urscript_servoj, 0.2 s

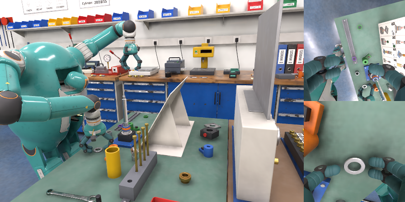R joints 63 55 -75 120 74 -72 -133, 317 -120 3, -10 18 -98, -87 -50 0, 47, tips 0 -33 130, 12 31 130, -12 31 131. L joints 127 93 -99 127 -62 87 40, 322 275 307, 0 0 -100, 96 -28 0, 48, tips 0 33 129, 12 -32 131, -12 -32 131. Torso joints 483. Base. Camera 843 -850 457, -33 91 -26, 94 33 -4
servoj([1.0989, 0.9622, -1.3032, 2.1002, 1.2964, -1.2487, -2.3151]) # right
rq_move(160) # right
set_thumb([0.000, -0.033, 0.130]) # right
set_index([0.012, 0.031, 0.130]) # right
set_middle([-0.012, 0.031, 0.131]) # right
servoj([2.2214, 1.6252, -1.7302, 2.2223, -1.0869, 1.5194, 0.6917]) # left
rq_move(158) # left
set_thumb([0.000, 0.033, 0.129]) # left
set_index([0.012, -0.032, 0.131]) # left
set_middle([-0.012, -0.032, 0.131]) # left
set_torso([0.483])
set_base([0.000, 0.000, 0.0000])

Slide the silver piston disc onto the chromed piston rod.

servoj([1.0983, 0.9626, -1.3036, 2.1007, 1.2943, -1.2480, -2.3141]) # right
rq_move(173) # right
set_thumb([0.000, -0.029, 0.130]) # right
set_index([0.012, 0.027, 0.130]) # right
set_middle([-0.012, 0.027, 0.131]) # right
rq_move(157) # left
set_base([0.000, 0.000, -0.0001])
